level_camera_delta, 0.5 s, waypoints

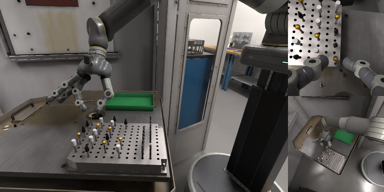R -184 246 462, -9 86 -50, -100 -8 4, 24, tips 0 -25 176, 30 125 157, 0 22 178, -30 124 157. Base. Camera 359, 0 41 91, 100 0 0

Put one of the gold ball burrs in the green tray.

R496539492500500500484t500508500i500500500m500491500r500500500 B500500500
